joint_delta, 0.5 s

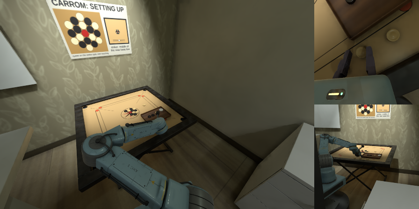R joints -52 72 -86 133 -33 -77 -64, 559 -42 537, 68 -11 -72, -16 -99 0, 37. Torso joints 121. Base. Camera 23 152 1127, 77 -30 -56, -36 -93 0

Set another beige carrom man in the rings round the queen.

R504515525504531501486500 B500500500
